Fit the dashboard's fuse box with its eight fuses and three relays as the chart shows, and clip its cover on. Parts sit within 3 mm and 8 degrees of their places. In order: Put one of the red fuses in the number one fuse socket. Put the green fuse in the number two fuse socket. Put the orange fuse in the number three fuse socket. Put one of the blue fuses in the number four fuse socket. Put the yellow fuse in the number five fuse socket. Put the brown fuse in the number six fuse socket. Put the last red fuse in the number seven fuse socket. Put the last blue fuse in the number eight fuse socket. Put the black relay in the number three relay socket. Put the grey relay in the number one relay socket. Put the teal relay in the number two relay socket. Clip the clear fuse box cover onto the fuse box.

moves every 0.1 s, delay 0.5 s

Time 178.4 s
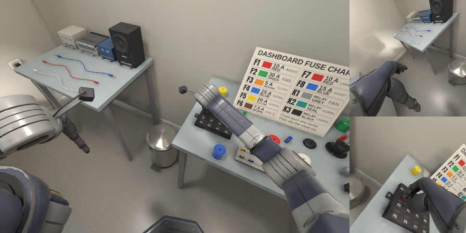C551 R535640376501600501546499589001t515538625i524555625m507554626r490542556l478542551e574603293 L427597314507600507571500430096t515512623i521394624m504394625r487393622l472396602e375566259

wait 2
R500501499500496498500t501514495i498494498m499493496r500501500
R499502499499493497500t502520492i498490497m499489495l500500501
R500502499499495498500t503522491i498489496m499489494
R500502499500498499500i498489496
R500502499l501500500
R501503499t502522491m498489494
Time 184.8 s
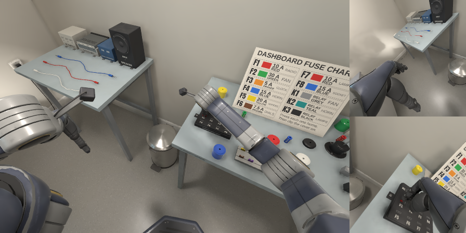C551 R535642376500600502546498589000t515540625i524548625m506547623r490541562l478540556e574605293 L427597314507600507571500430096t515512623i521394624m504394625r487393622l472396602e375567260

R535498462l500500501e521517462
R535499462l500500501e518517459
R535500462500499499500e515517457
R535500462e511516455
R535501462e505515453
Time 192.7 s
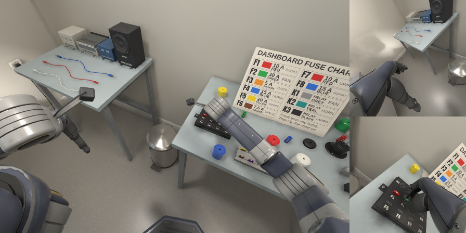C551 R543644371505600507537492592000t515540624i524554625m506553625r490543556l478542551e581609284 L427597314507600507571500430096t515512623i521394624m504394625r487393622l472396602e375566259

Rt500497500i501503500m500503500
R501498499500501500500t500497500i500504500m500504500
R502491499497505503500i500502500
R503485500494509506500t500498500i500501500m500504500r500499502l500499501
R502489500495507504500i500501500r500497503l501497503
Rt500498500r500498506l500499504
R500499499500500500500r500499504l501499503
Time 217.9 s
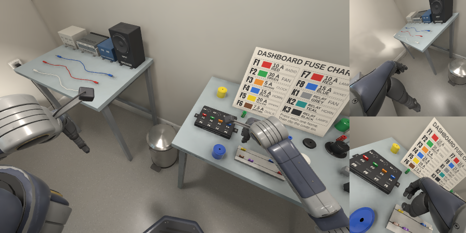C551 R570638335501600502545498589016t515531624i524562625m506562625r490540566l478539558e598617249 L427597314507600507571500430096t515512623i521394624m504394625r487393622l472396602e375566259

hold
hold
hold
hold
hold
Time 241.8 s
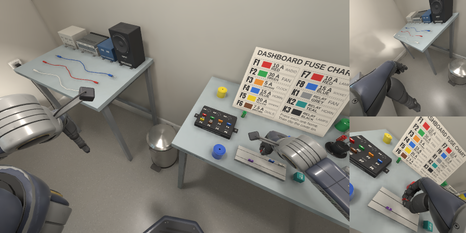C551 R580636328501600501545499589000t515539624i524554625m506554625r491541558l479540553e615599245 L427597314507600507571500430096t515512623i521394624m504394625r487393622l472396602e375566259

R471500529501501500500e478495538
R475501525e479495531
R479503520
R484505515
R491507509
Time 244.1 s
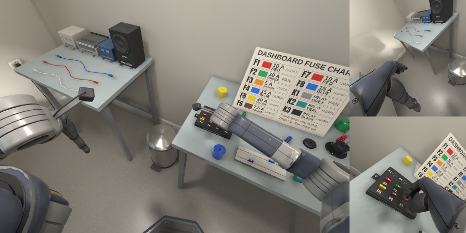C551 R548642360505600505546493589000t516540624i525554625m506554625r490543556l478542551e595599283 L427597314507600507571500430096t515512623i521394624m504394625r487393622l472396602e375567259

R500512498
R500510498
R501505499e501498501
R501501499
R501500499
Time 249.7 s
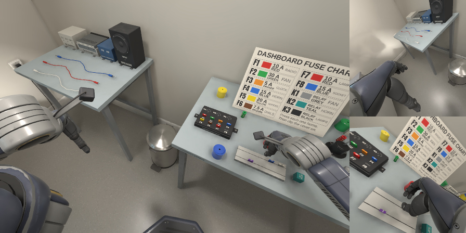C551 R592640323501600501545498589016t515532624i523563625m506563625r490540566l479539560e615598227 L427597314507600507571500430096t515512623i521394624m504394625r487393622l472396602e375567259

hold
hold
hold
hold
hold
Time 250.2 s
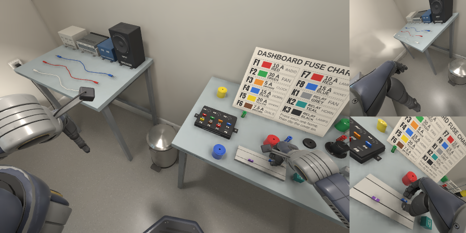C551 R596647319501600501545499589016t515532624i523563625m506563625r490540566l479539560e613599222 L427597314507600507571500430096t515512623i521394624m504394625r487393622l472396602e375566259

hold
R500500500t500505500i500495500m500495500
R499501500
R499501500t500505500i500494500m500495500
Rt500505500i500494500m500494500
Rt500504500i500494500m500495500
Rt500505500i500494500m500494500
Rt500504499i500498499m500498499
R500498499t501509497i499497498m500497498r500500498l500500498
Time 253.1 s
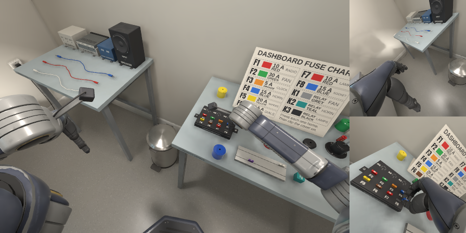C551 R558639355501600501545499589000t516539624i524554625m506554625r490542556l478541551e602599276 L427597314507600507571500430096t515512623i521394624m504394625r487393622l472396602e375566259

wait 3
R499501498503500497500t501514495i498492497m499493497
R497503497506500493500t502519492i498490496m499491496
R497503497t502520492
R499502498501500498500i498490496
R501503499m499491495
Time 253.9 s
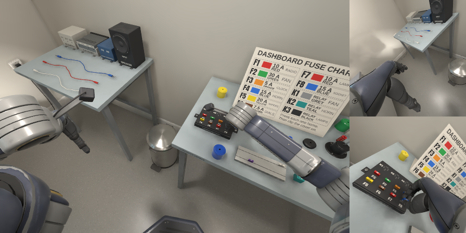C551 R558641355501600501545498589000t516539624i524554625m507554625r490543556l478541551e602599276 L427597314507600507571500430096t515512623i521394624m504394625r487393622l472396602e375567259

R501504499
R501505499
R500507498
R500509498
R500511498
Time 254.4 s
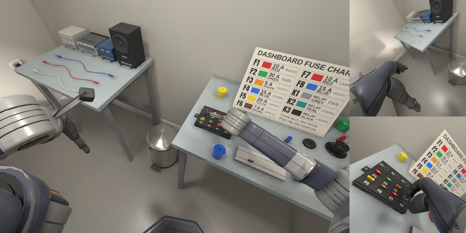C551 R557642355508599506545491589000t515540624i524554625m506554625r490543556l478541551e601601276 L427597314507600507571500430096t515512623i521394624m504394625r487393622l472396602e375567259

R500511498
R501509498
R501505499
R501501499e501497502
R501500499
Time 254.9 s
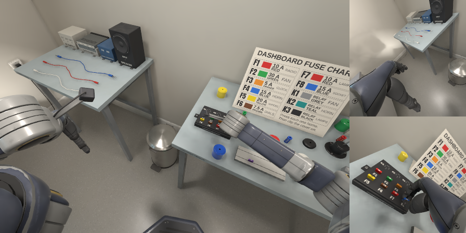C551 R557644356508599507545490589000t515540624i524554625m506554624r490543556l478541551e601602276 L427597314507600507571500430096t515512623i521394624m504394625r487393622l472396602e375567259

hold
hold
Rt501515495i498492497m500493497
R501500499t500505498i499497499m500497499
Rt500499500i500501500m500501500
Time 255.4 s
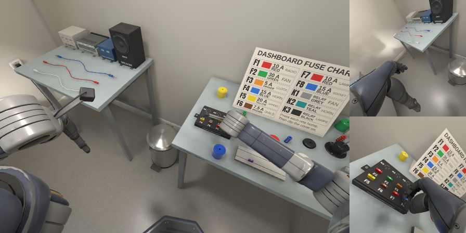C551 R557644355508599506545491589000t515540624i524554625m506554624r490543556l478541551e601601276 L427597314507600507571500430096t515512623i521394624m504394625r487393622l472396602e375567259

R501500499t500498500i500502500m500502500
R500499499t500497500i500503500m500503500
R501497499500501501500t500497500i500504500m500504500
R502491500497501505500
R503486501494500508500t500498500i500503500r500499504l500500502
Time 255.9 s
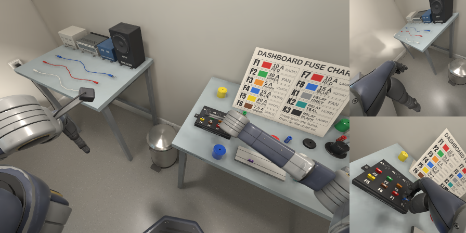C551 R557644355508599506545491589000t515539624i524554625m506554625r490543556l478541551e601601276 L427597314507600507571500430096t515512623i521394624m504394625r487393622l472396602e375567259

R502490501495500506500t500498500m500501500l500499503
R501496500m500501500r500498507l501498506
hold
Rr499500503l500500503
Rt500503500i499495500m501497500r500499504l500500503
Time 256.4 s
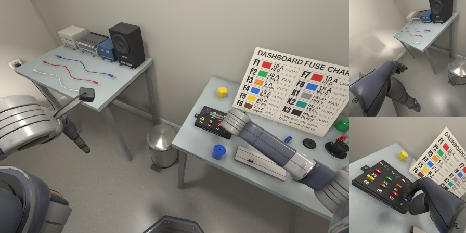C551 R557641355503600503546496589009t515535624i524559625m506559625r490543556l478541551e601600276 L427597314507600507571500430096t515512623i521394624m504394625r487393622l472396602e375567259

Rt500504500m501496500
R501500499i500494500
Rt500503500i500494499m500495500
Rt500503500m500495500
R500500499t500503500i500497500m500495500
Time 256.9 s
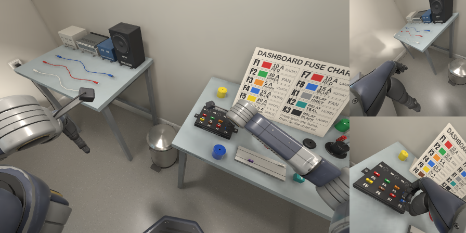C551 R558640355500600500546500589011t515534624i524560625m506560625r490541563l478540557e601599277 L427597314507600507571500430096t515512623i521394624m504394625r487393622l472396602e375567259

Rt500503500
R500501499t500503500
Rt500501500
R501503499t500506498i499496499m499496499r500500499l500500499
R500506498t501512495i498493497m499493497r500500497l500500497
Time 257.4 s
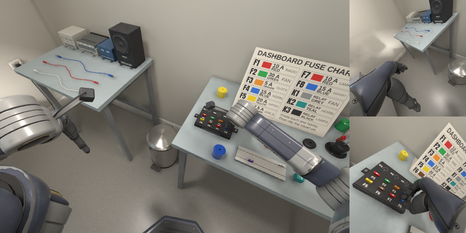C551 R558640355500600500546500589000t515539624i524551625m507553625r490540566l479539559e601599277 L427597314507600507571500430096t515512623i521394624m504394625r487393622l472396602e375567259

R500509498t502516493i497491496m499491495l501500497
R500513497t501511497i498495498m499495498r500500497
Rt501505498i499498499m500498499r500500497l501501498
R499510498
Rr499501498l500501499
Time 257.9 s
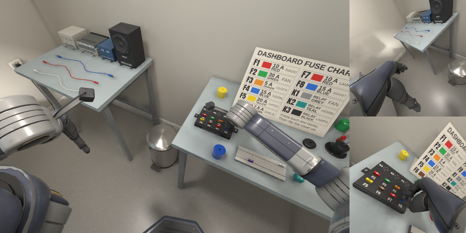C551 R558641356500600500546500589000t515541624i524550626m506550625r490540566l478539559e601600276 L427597314507600507571500430096t515512623i521394624m504394625r487393622l472396602e375567259

R499509497
R499507497t501505499m499498500
R502496495t501498501i501504501m500505502r500500501l500499501e504496501
R507484493499502500500t500485502i501516502m501513502r500500502l501499503e507492501
R518478487500509499500t500476501i501523501m500524501l500499504e508493496
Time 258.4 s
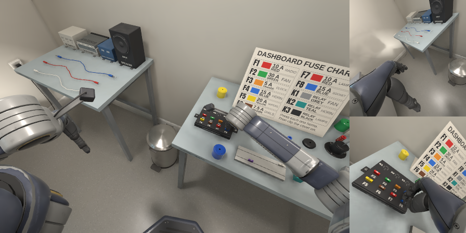C551 R558642356500600501546499589000t515542623i523550625m506549624r491540561l479540555e601601276 L427597314507600507571500430096t515512623i521394624m504394625r487393622l472396602e375567260

R529480480499515497500t500478501i500521500m500519500r500500502l500499504e509496491
R536489475499518497500t500486500i499514499m499515500r500500502l500500502e509500487
R538495475498518497500m500507499r500500502e509502484
R539499475498518497500r500500502e508502483
R540500476498519497500e508502483
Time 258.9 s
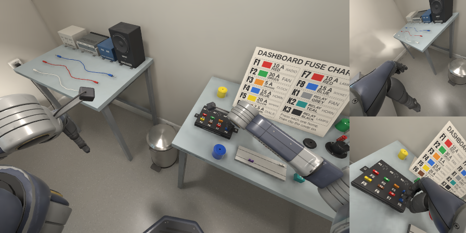C551 R560638354500600500549500587008t515535625i524559626m507558626r490540562l479540557e603598275 L427597314507600507571500430096t515512623i521394624m504394625r487393622l472396602e375566259

R539500475497519497500e507502484
R539499475497518497500e506501485
R539499476497518497500e506500484
R539500476497518497500e506500485
R539500476497518497500e505500485
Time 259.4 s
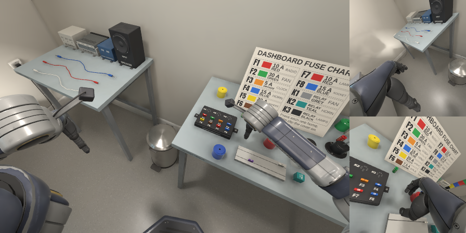C551 R580634341505600496575499566046t515516625i523577626m506577625r490540565l479539559e609599266 L427597314507600507571500430096t515512623i521394624m504394625r487393622l472396602e375567259

R539500475496518498500e505499486
R539500475496519498500e505498487
R539500476496519498500e505498488
R539499476497518499500e504498489
R539499476497518499500e506494489
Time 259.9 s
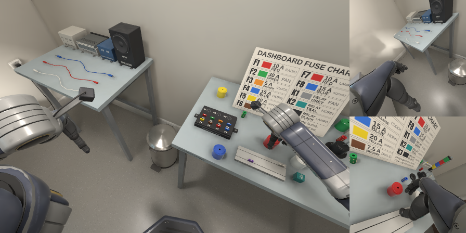C551 R602634328508599489593497537046t515516625i523577626m507577625r490540566l479539559e612600257 L427597314507600507571500430096t515512623i521394624m504394625r487393622l472396602e375566259

R540500475496518499500e510487491
R540500475496518499500e512483492
R539499475496518499500e510484493
R539499476496518500500e507488495
R538501477497518500500e505491497
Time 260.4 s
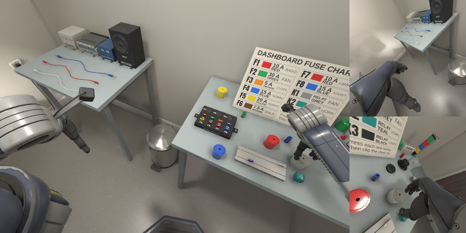C551 R623634315504598480600496503046t515516625i523577626m507577625r490540566l479539559e615598249 L427597314507600507571500430096t515512623i521394624m504394625r487393622l472396602e375566259

R535503478497517500500
R530505481497514500500
R523508485498511500500
R513509491499507500500
R505510496499504499500
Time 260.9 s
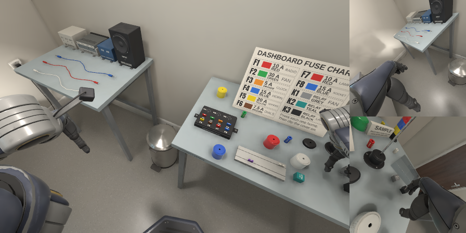C551 R645634302497596473595494469046t515516625i523577626m507577625r490540566l479539559e620591246 L427597314507600507571500430096t515512623i521394624m504394625r487393622l472396602e375567259

hold
R499502499500500500500
hold
hold
hold
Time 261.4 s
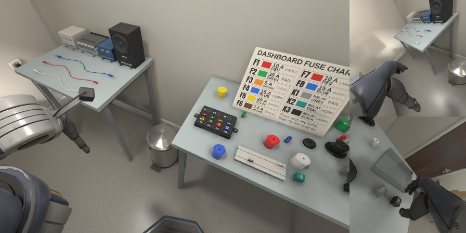C551 R657638294490595470586494449046t515516625i523577626m507577625r490540566l479539559e619591247 L427597314507600507571500430096t515512623i521394624m504394625r487393622l472396602e375567259

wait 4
R499499500
hold
hold
hold
R499506500500501500500t500505500i500495500m500496501
R499513500
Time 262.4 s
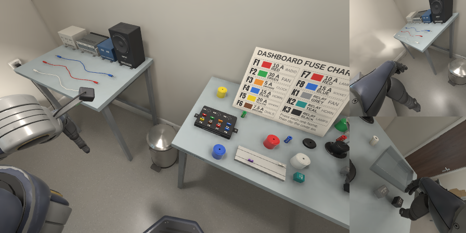C551 R657639294490595470586493449046t515516625i523577626m507577625r490540566l479539559e619591247 L427597314507600507571500430096t515512623i521394624m504394625r487393622l472396602e375567259

R500516500500501500500m500495500
R500515500t500506499i500497499m500498499
R499510499t500501500i501500500
hold
Rt500498500i500501500
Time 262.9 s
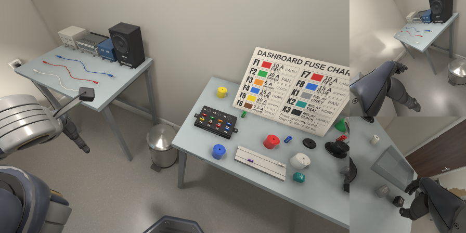C551 R657642294489595470585493448040t515519625i523574626m507575626r490540566l479539559e619592248 L427597314507600507571500430096t515512623i521394624m504394625r487393622l472396602e375567259

hold
Rt500505500i500495500m500497501
Rm500496501
Rt500506500m500496500
Rt500505500i500495500m500494500
Rt500505500i500495500m500494500
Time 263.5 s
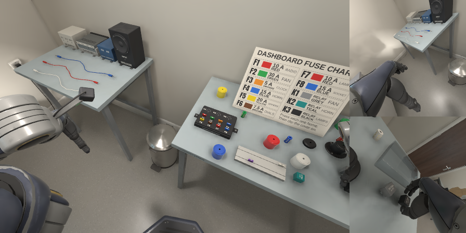C551 R657647294489595470585493448036t515521625i524572625m507573625r490540566l479539559e617594249 L427597314507600507571500430096t515512623i521394624m504394625r487393622l472396602e375567259

Rt500505500i500494500m500495500
Rt500505498i499498499m500498499
Rt501513496i499495498m499496497r500500498l500500498
Rt502520493i498492497m499492496r500500497
Rt502521493i499490497m499491496l501500497
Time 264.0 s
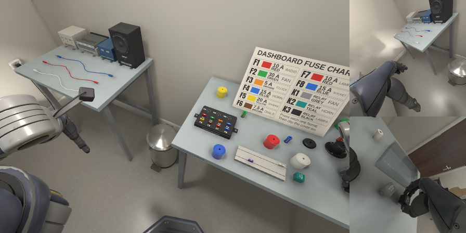C551 R657646294489595470585493448023t515527625i524566626m507566626r490540566l479539559e617594249 L427597314507600507571500430096t515512623i521394624m504394625r487393622l472396602e375567259

R500497499r500500497
R500488499t502519494i499489497r500500497l501501498e504493499
R499479500501499500500l501500498e506489497
R497474502501493500500r500500497l500500498
R493474504500487500500
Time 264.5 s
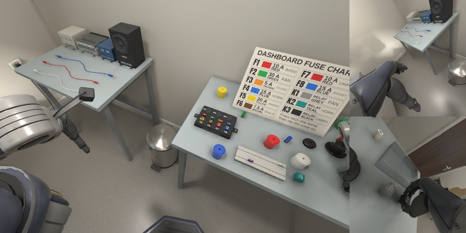C551 R657647294489595470585493448021t515530624i524565625m506566625r490540563l479540557e617594249 L427597314507600507571500430096t515512623i521394624m504394625r487393622l472396602e375567259

R489478507500483500500m500491497r500501497l500500498
R485482510500482500500
R483486513500481500500r500501498l500501498
R481490515500481500500e503495498
R480494515500482500500e503494499
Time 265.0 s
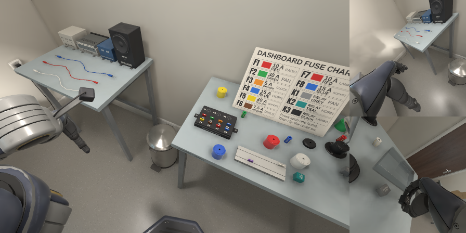C551 R656636296492595470590493456021t515529624i524565625m506566625r490540559l479540554e620590246 L427597314507600507571500430096t515512623i521394624m504394625r487393622l472396602e375567259

R479497515500482500500r499501499l500501499e501498500
R479498515500482500500
R479499516500482500500
R480499516500482500500r500502499
R480500515500481501500
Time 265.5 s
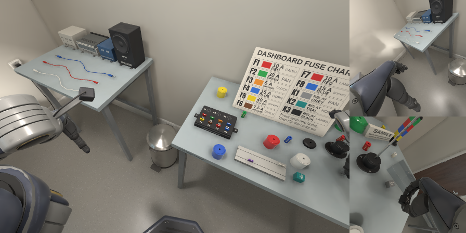C551 R647630303504595469599493490021t515529624i524565625m506566625r490541557l478541552e622587243 L427597314507600507571500430096t515512623i521394624m504394625r487393622l472396602e375566259

R479500515501481501500
R479500515501482500500e501496501
R479499515500482500500
R480499515500482500500
R480500515500482500500
